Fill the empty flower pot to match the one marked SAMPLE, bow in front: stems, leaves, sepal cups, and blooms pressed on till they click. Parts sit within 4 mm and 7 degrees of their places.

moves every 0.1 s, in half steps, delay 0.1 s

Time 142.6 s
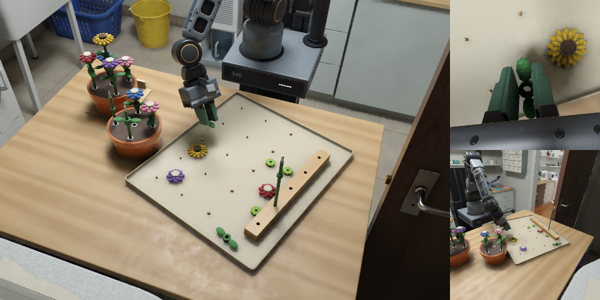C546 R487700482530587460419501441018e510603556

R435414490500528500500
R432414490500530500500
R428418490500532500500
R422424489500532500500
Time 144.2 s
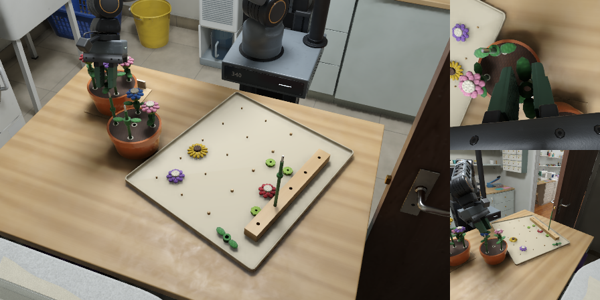C546 R425668474497587451400500507018e491614553

hold
hold
hold
R501506498
R501514498
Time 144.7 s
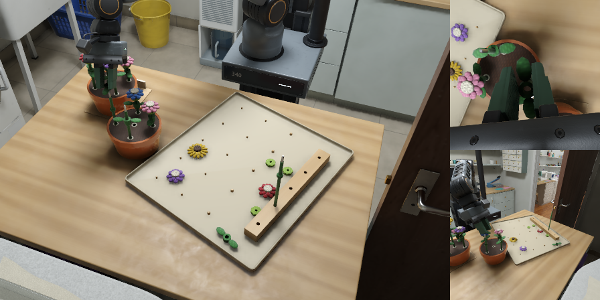C546 R425669474497587451400500507018e491615553

R501520498
R500520500
R498520499
R500518500
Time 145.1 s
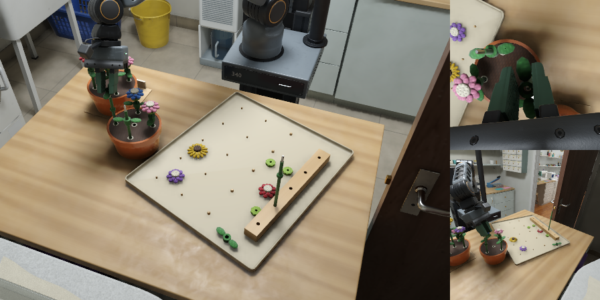C546 R425673474497587451400500507018e491615553

R500510500
R500502500
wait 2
R499502502
R499504502
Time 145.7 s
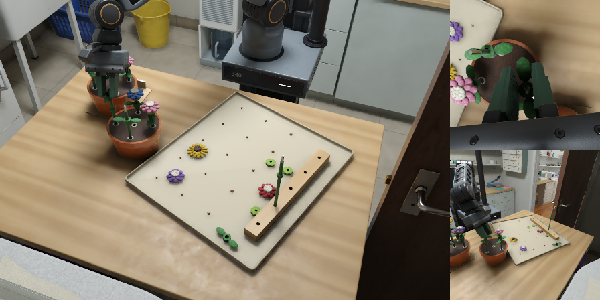C546 R425675474497587451400500507018e490616553

R500506500
R500508500
R500506500
hold
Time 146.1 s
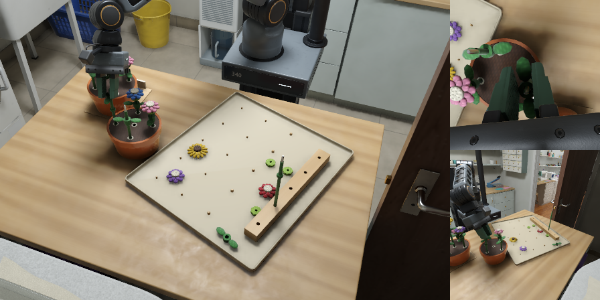C546 R425676474497587451400500507018e490616553

hold
R500516500
R500530500
R500534500
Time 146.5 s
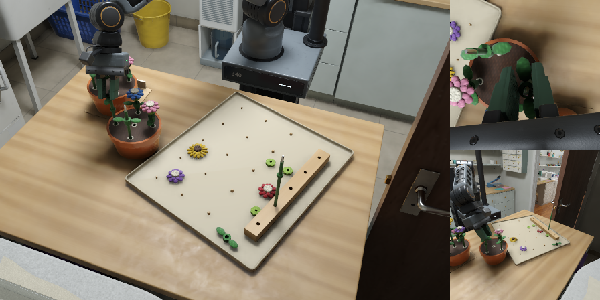C546 R425679474497587451400500507018e490616552

R500526500
R500520500
R500516500500502500517
hold
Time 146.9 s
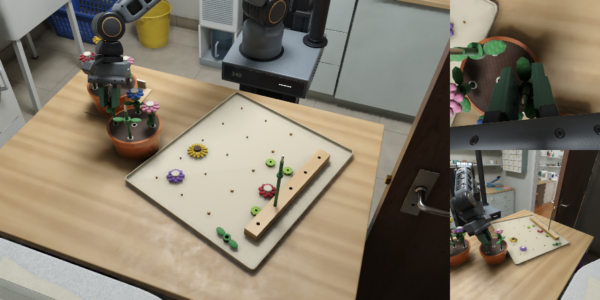C546 R425684474497587451400500507018e489617552

R500502500500500500500
hold
R500500500
hold
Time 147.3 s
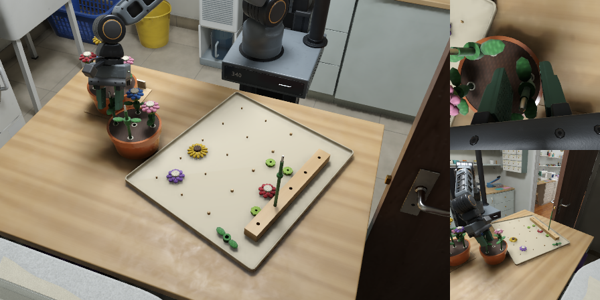C546 R425685474497587451400500507035e489617552

hold
hold
R500474500
R500448500
R503432499
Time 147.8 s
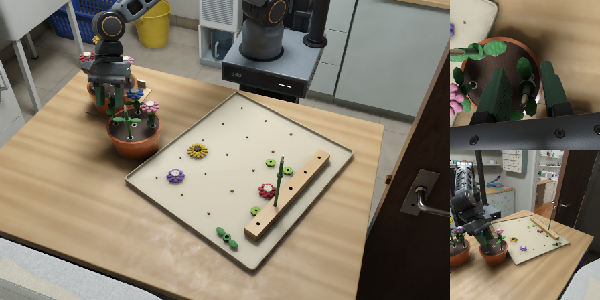C546 R425679474496587451400500507035e490616552

R511426497500498500500
R539428492498494499500
R570438488496492500500
R593466485496488500500
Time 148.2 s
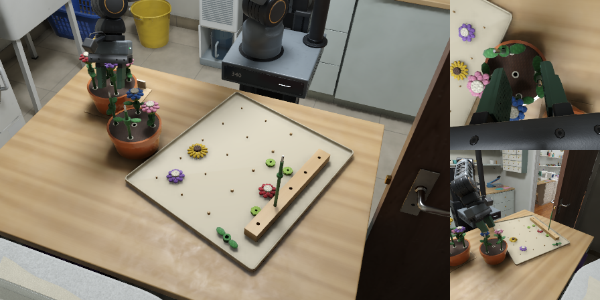C546 R433664473498586449400500504035e496610555

R601496482494486499500
R600518480494486499500
R599530481494486499503
R598538483492486498500
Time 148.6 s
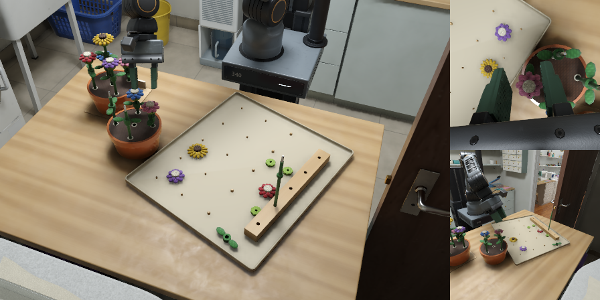C546 R455667468504584445400500493035e507603558

R596542482491486500504
R595542484491486500500
R595544484492486498503
R596544482492486498500
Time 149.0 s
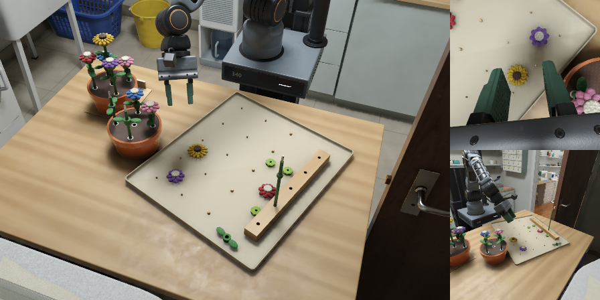C546 R474675465509580441401500484040e512601559

R596546482490486497500
R595544484490484497500
R595544484493484496500
R595544484493484496500
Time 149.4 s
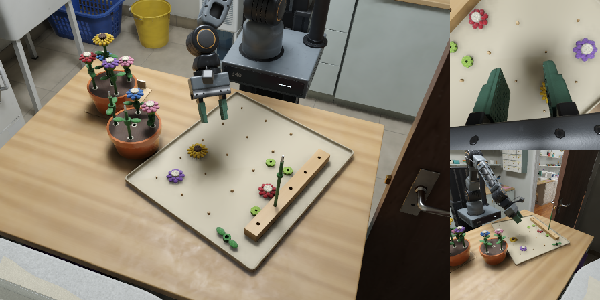C546 R498686460519575437404500472040e518601556

R595546484493482496500
R594544483495482497500
R594546483495482497500
R587548486495484497500
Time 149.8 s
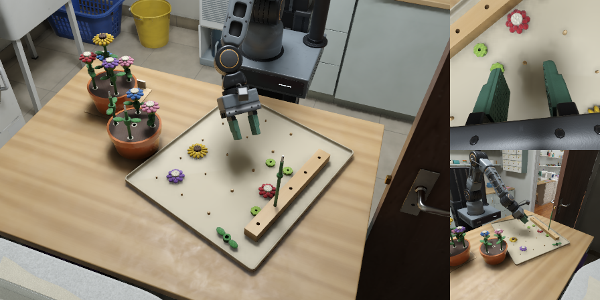C546 R519696456529572437409500459040e522604549

R575546488496486498500
R553540490498490499500
R533534493500492500500
R515522497
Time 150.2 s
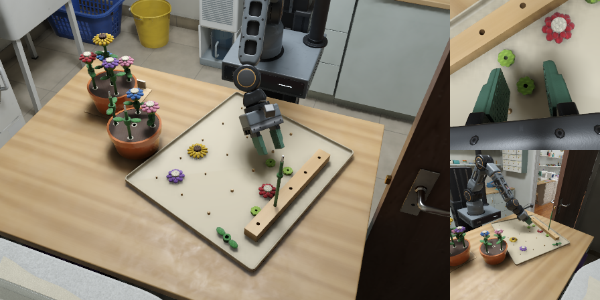C546 R532705454534571438412500452040e525608543

R507512499
R502506501
hold
hold
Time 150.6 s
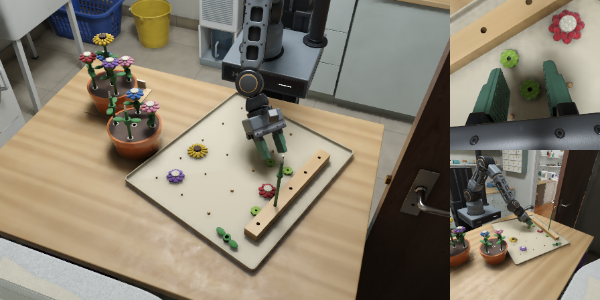C546 R532707454535571439413500451040e525609541

R500500500
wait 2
R500518500
R500536500498498499500
R500538500
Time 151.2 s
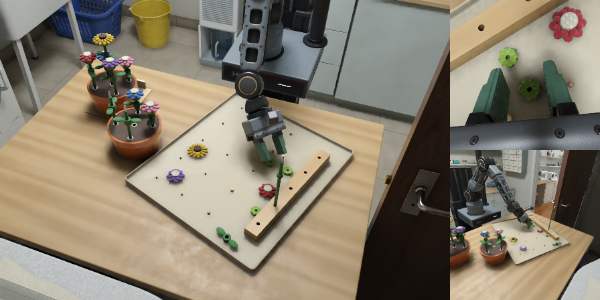C546 R533711454535571439413500451040e525611539

R500526500500500500500
R500512500
R500504500
hold
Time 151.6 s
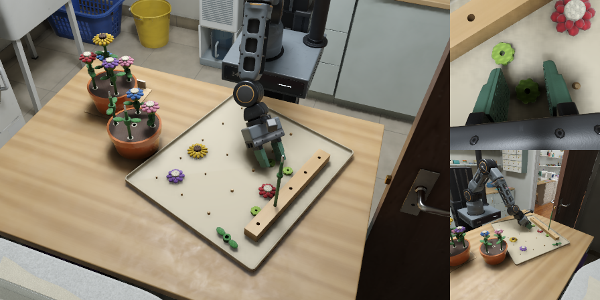C546 R533715454535571439413500451040e524613537

R499500502500500500480
hold
hold
hold
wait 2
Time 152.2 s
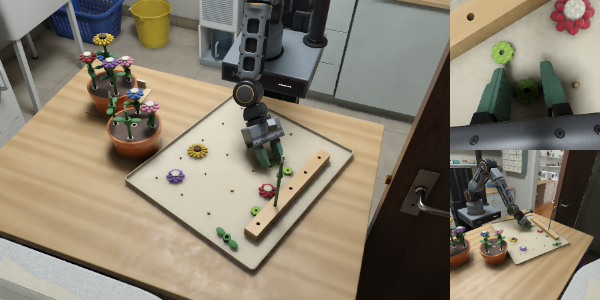C546 R532715454535571439413500451025e524613537

hold
hold
R493476501500502500497
R483452502500504500500
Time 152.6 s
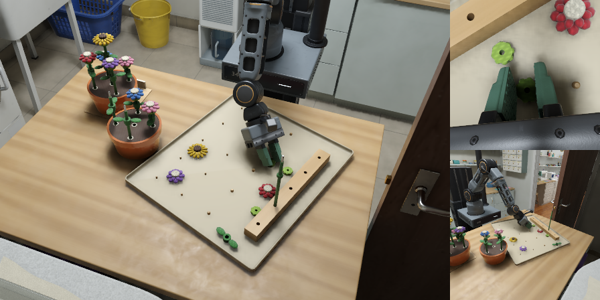C546 R532714454535571439413500451023e524613537

R457442508500510500500
R429442513500518500500
R412446516500524500500
R407450515500524500500
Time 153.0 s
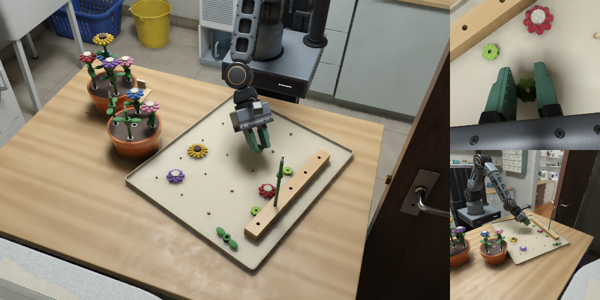C546 R521701456529570435408500460023e522607545

R405452514500524500500
R403454515500526500500
R403454515500528500500
R405456514500526500500
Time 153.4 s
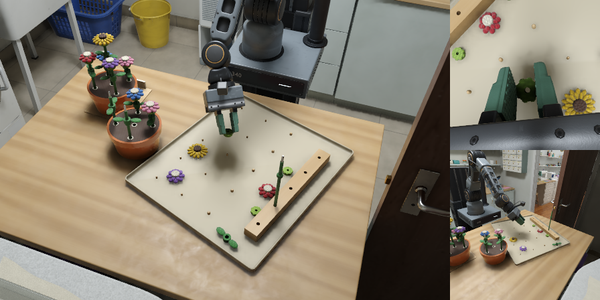C546 R497690460514570430402501481023e518601555

R405454516502526501500
R404454518502526501500
R405454516500526500500
R405454516499526502500
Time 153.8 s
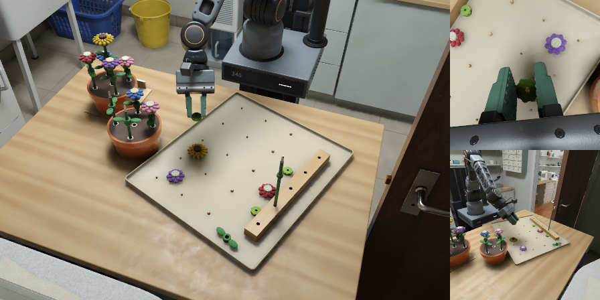C546 R476680464500571429400501500023e515600561

R406456517499526502500
R406454517500524500500
R404456518500524500500
R402460517500524500500
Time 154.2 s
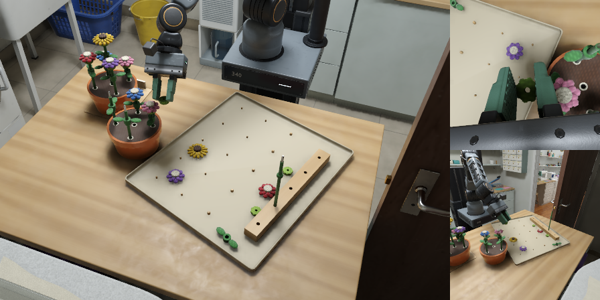C546 R455670468487571431402501519023e511600563

R402464517500522500500
R402468517502520501500
R405480519502520501500
R416496516499518502500
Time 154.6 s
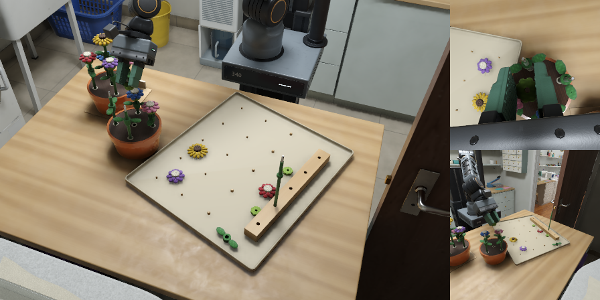C546 R436663472477571434405500533023e506602562

R440512510499512502500
R462522507500506500500
R483520502
R495512502
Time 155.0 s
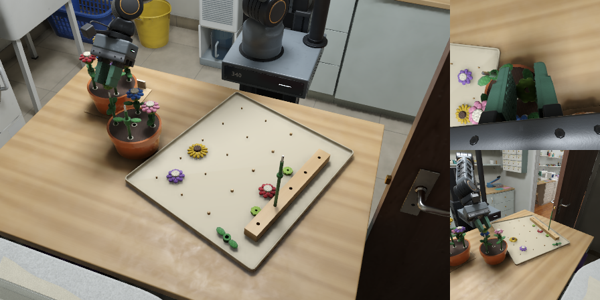C546 R424667474472571435408501540023e499606560

R499506502
hold
R500502500
hold
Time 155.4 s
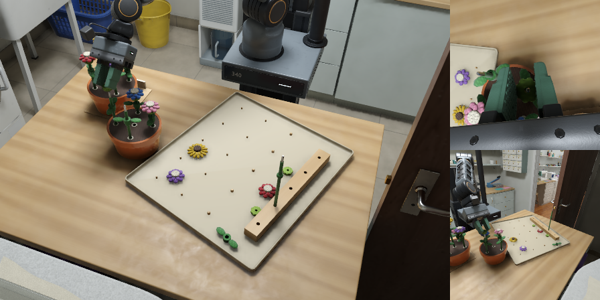C546 R424668475472571435408500540023e499606560

hold
hold
R503506499499502502500
R503514499
R502516501
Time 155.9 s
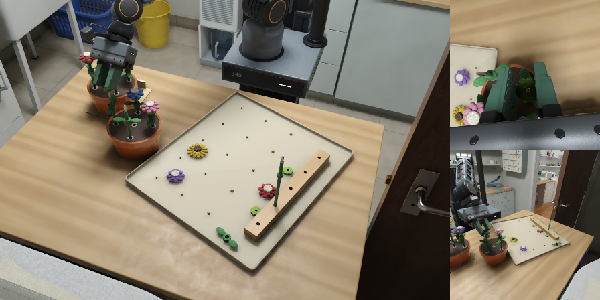C546 R424669474471571435409500541023e499606559

R499516502
hold
R500502500
hold
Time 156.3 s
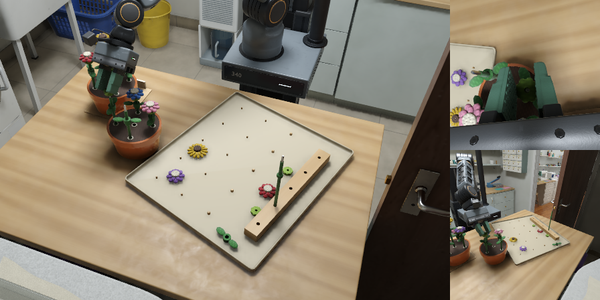C546 R424671475471571435409500541023e499607559

hold
R500508500
R500516500
R500516500
R500512500501500498518
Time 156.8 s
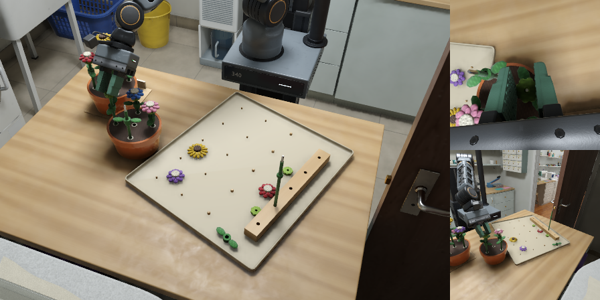C546 R424674474471571435409500541023e498607559

hold
hold
hold
hold
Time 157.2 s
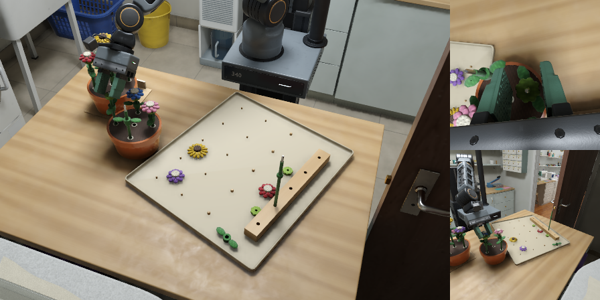C546 R424674475472571436409500540041e498607558

hold
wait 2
R504476497
R514454496499496502500
R544448490499490502500
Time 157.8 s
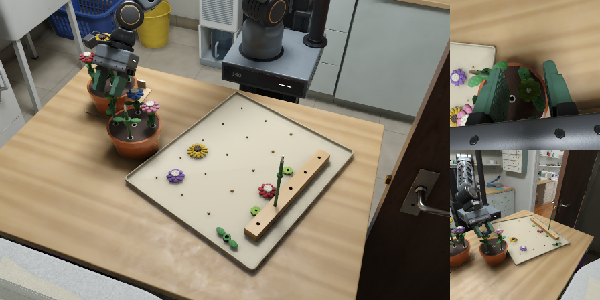C546 R425670474472571435408500539041e500606559

R576460482500482500500
R595482477498476499500
R602502476497474501500
R602518476497472501500
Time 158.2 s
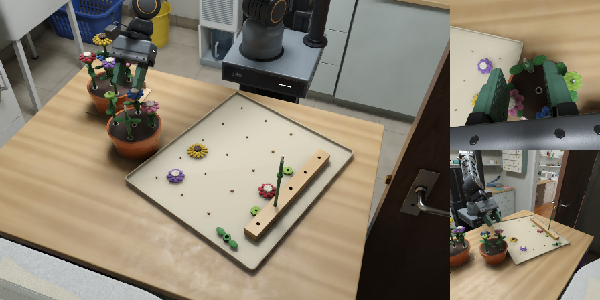C546 R444665470483570431403500524041e508601562

R601528478497472501500
R599534477498470499500
R597536478498470499500
R598538479496468498500
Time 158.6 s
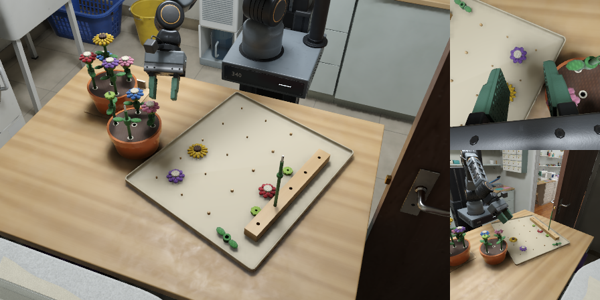C546 R464671465496569428400500505041e512600562

R598538479496468500500
R598538479496468500500
R598538479496466498500
R598538479496466498500
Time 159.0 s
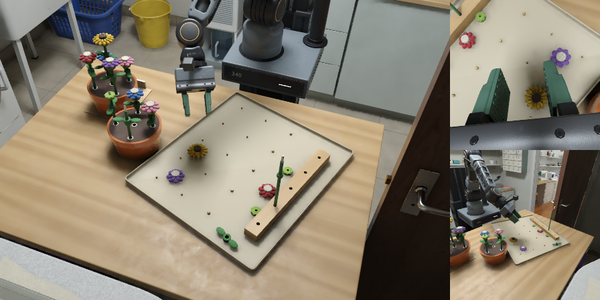C546 R488680459516566427402500478041e515601558

R597538480498468499500
R597538480498468499500
R597538480496468498500
R597538480497468496500
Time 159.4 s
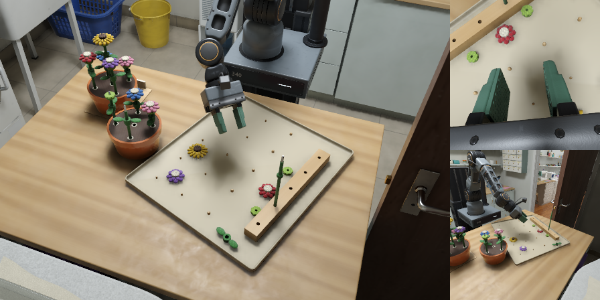C546 R510689455534565432411500455041e518604551

R596538479499470497500
R596538479498470499500
R593540480498472499500
R585540483498478499500
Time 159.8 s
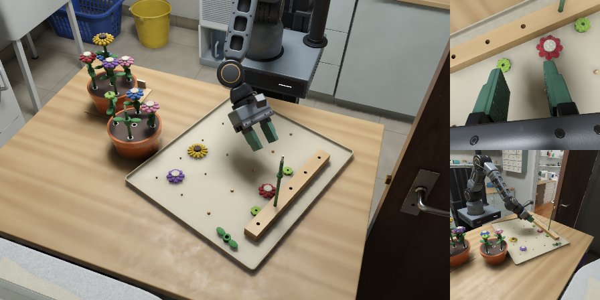C546 R531697450549564441423500436041e522609542

R572540485498482499500
R553536490499488497500
R533532493501492498500
R515520497500496500500
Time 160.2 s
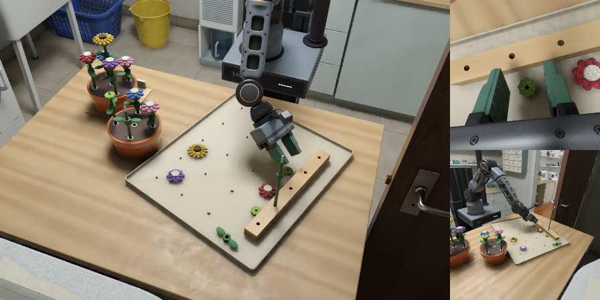C546 R543705448556563446430500429041e525615535

R505512498
R502506501
hold
R500500500
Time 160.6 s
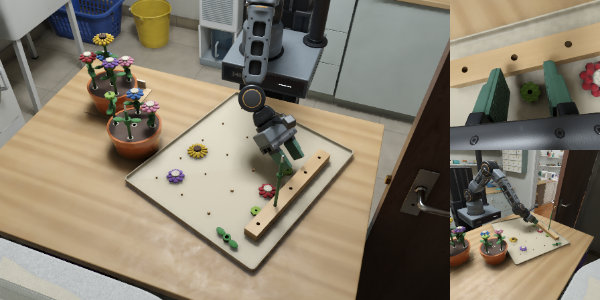C546 R544707447556563446430500428041e525615534

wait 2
R500520500
R500536500
R498536499
R499524502
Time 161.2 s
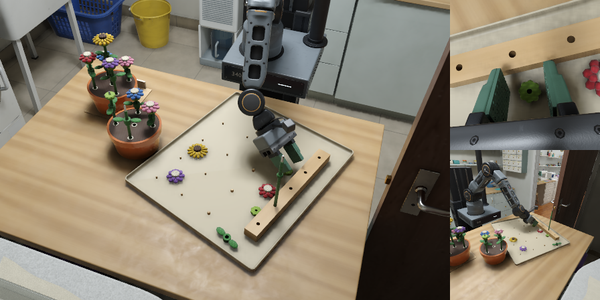C546 R544712447556563446430500428041e525619531

R499512502
hold
hold
R500500500500500500480
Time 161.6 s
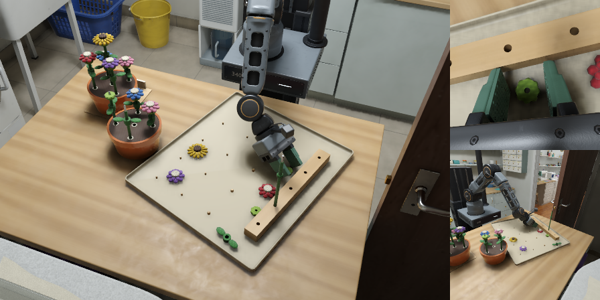C546 R544715447556563446430500428041e525619530

hold
hold
hold
hold
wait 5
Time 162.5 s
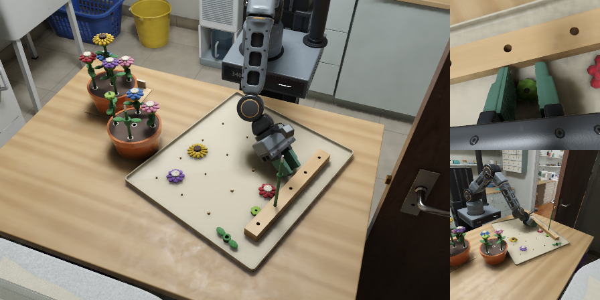C546 R544715447556563446430500428024e525619530

hold
hold
R493474501500502500495
R480450503500504500500
R449440506500514500500
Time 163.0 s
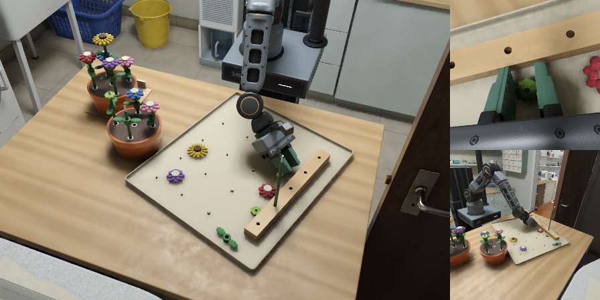C546 R542709448555563445429500429024e524616533

R420444509500524500500
R404450509500528500500
R398454511500530500500
R397456510500532500500
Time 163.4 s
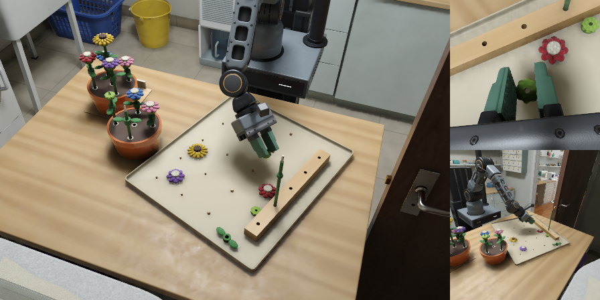C546 R522698450543563435417500445023e519609542

R396458511500534500500
R396458511500536500500
R396458511502536501500
R396456511502534501500
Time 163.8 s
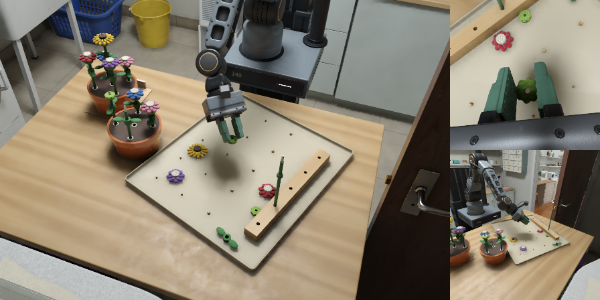C546 R499688453525563426405501469023e515605550

R394456510499534502500
R396458511499534502500
R396458511500534500500
R396458511500534500500
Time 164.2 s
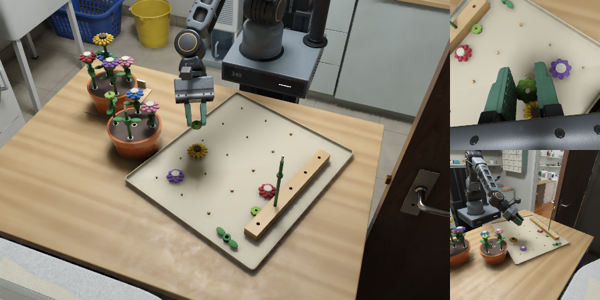C546 R476679455505563423400500494023e512603555

R396458511500532500500
R398456512500530500500
R398458512500528500500
R402462512499526502500
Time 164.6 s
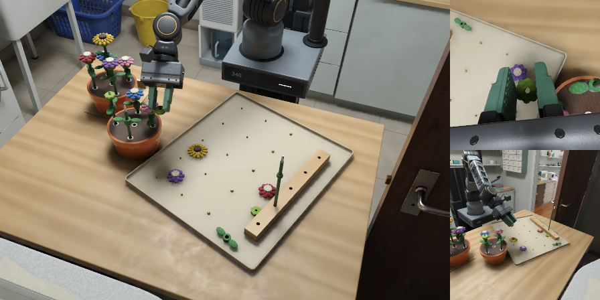C546 R456671458489563423401500514023e509603557

R409472512499522502500
R431486510500514500500
R451500505500508500500
R474508502500506500500
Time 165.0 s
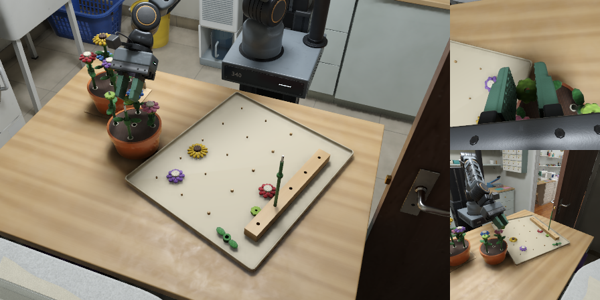C546 R437666461478563425404500528023e503606556

R490508501
R497504501
hold
R500502500
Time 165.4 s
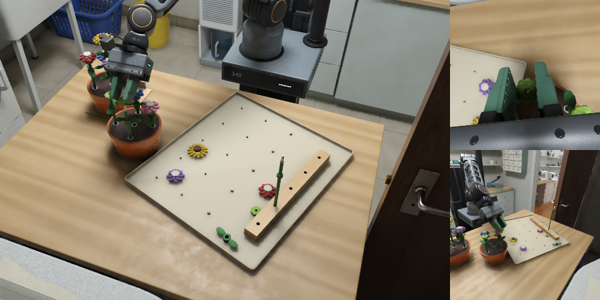C546 R436667461477563426404500530023e502606556

hold
hold
hold
R500506500
R500514500
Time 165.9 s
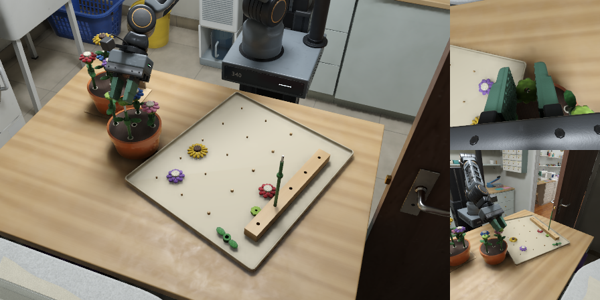C546 R436668461477563426404500529023e502607556

R500518500
R502516501
hold
R500502500502500501500
